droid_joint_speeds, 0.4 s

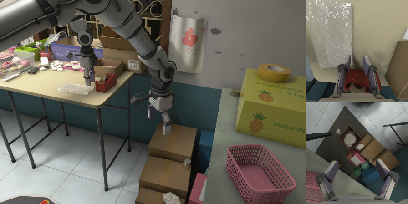R joints 119 -15 78 11 -40 5, 633 -127 785, 0 0 -100, 0 100 0, 96. L joints 130 20 110 -36 -22 -23, 504 352 780, -1 1 -100, 66 75 0, 34. Torso joints 565. Camera 300 -670 1253, 42 75 -50, 88 -47 4

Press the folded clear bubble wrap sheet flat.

[0.00, 0.00, 0.00, 0.00, 0.00, 0.00, 0.00, -0.10, 0.02, -0.09, 0.01, 0.02, -0.05, 0.64, 0.000]
